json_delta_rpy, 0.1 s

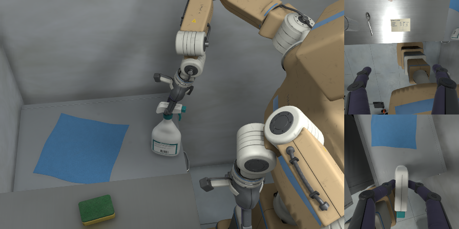R 343 -361 975, 28 -10 -96, -32 -95 0, 17, tips 0 -17 145, 0 16 146. L 273 148 1239, 0 0 -100, 0 -100 0, 126, tips 0 75 146, 0 -74 147. Camera 489 524 2074, -11 -61 -78, -99 14 3

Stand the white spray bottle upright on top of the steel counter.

{"right": {"position": {"x": 0.1, "y": 4.7, "z": 19.9}, "rotation": {"roll": -0.4, "pitch": 0.1, "yaw": 1.0}, "grip": 0.01}}
